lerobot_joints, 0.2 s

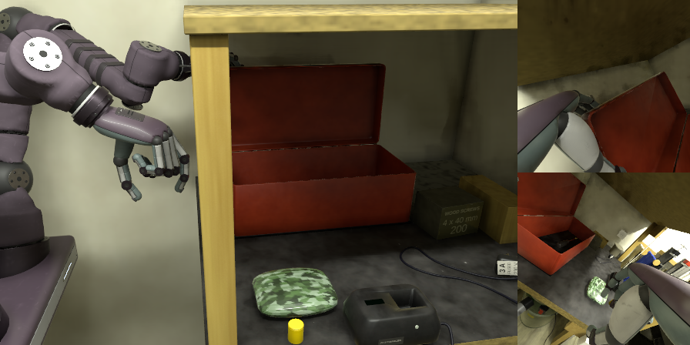R joints 12 -25 39 132 -32 36 41, 439 -151 207, 14 1 -99, 99 0 14, 33, tips 15 8 139, 15 76 141, 7 35 80, -9 33 70, -22 32 62. L joints 53 5 78 124 -110 75 127, 606 248 283, 60 32 -73, -44 -63 -64, 90, tips 15 11 140, 21 -95 141, 4 -94 141, -12 -95 136, -27 -98 121. Torso joints 531. Camera 503 -799 493, 15 91 -38, 99 -16 0
{"right_j1.pos": 12.3, "right_j2.pos": -24.8, "right_j3.pos": 39.4, "right_j4.pos": 132.2, "right_j5.pos": -31.7, "right_j6.pos": 36.4, "right_j7.pos": 41.4, "right_grip.pos": 29, "right_thumb_x.pos": 15.1, "right_thumb_y.pos": 7.9, "right_thumb_z.pos": 139.4, "right_index_x.pos": 15.0, "right_index_y.pos": 76.0, "right_index_z.pos": 140.5, "right_middle_x.pos": 6.9, "right_middle_y.pos": 34.9, "right_middle_z.pos": 79.8, "right_ring_x.pos": -8.8, "right_ring_y.pos": 32.6, "right_ring_z.pos": 69.8, "right_little_x.pos": -22.2, "right_little_y.pos": 31.7, "right_little_z.pos": 62.4, "left_j1.pos": 52.9, "left_j2.pos": 5.3, "left_j3.pos": 77.6, "left_j4.pos": 124.5, "left_j5.pos": -109.8, "left_j6.pos": 75.0, "left_j7.pos": 126.7, "left_grip.pos": 79, "left_thumb_x.pos": 15.0, "left_thumb_y.pos": 10.7, "left_thumb_z.pos": 139.6, "left_index_x.pos": 20.8, "left_index_y.pos": -94.9, "left_index_z.pos": 140.6, "left_middle_x.pos": 4.1, "left_middle_y.pos": -94.3, "left_middle_z.pos": 140.5, "left_ring_x.pos": -12.5, "left_ring_y.pos": -95.5, "left_ring_z.pos": 136.0, "left_little_x.pos": -27.3, "left_little_y.pos": -97.6, "left_little_z.pos": 120.8, "t1.pos": 530.9}

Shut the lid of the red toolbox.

{"right_j1.pos": 12.3, "right_j2.pos": -24.7, "right_j3.pos": 39.5, "right_j4.pos": 132.1, "right_j5.pos": -31.7, "right_j6.pos": 36.6, "right_j7.pos": 41.4, "right_grip.pos": 29, "right_thumb_x.pos": 15.1, "right_thumb_y.pos": 7.7, "right_thumb_z.pos": 139.4, "right_index_x.pos": 15.1, "right_index_y.pos": 76.7, "right_index_z.pos": 140.7, "right_middle_x.pos": 6.9, "right_middle_y.pos": 34.9, "right_middle_z.pos": 79.9, "right_ring_x.pos": -8.8, "right_ring_y.pos": 32.9, "right_ring_z.pos": 69.4, "right_little_x.pos": -22.2, "right_little_y.pos": 32.0, "right_little_z.pos": 62.0, "left_j1.pos": 51.6, "left_j2.pos": 6.4, "left_j3.pos": 76.6, "left_j4.pos": 124.4, "left_j5.pos": -110.6, "left_j6.pos": 75.9, "left_j7.pos": 126.5, "left_grip.pos": 79, "left_thumb_x.pos": 15.1, "left_thumb_y.pos": 11.1, "left_thumb_z.pos": 139.5, "left_index_x.pos": 21.0, "left_index_y.pos": -93.7, "left_index_z.pos": 140.7, "left_middle_x.pos": 4.1, "left_middle_y.pos": -93.8, "left_middle_z.pos": 140.5, "left_ring_x.pos": -12.5, "left_ring_y.pos": -95.1, "left_ring_z.pos": 136.0, "left_little_x.pos": -27.3, "left_little_y.pos": -97.5, "left_little_z.pos": 120.8, "t1.pos": 530.9}
